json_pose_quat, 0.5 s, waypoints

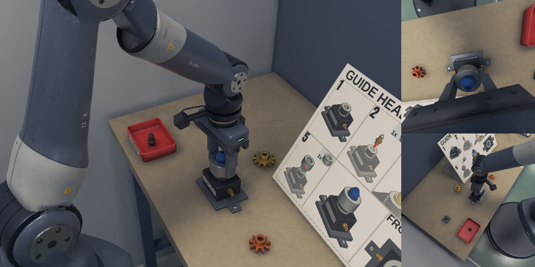R 381 -221 82, 0 0 -100, 67 74 0, 50. Camera -298 -351 736, 75 19 -64, 24 -97 -1
{"arm": {"position": [0.381, -0.221, 0.082], "rotation": [0.001, 0.359, 0.933, 0.001], "gripper": 0.050}}

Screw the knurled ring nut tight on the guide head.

{"arm": {"position": [0.382, -0.222, 0.082], "rotation": [-0.004, 0.795, 0.607, 0.004], "gripper": 0.039}}
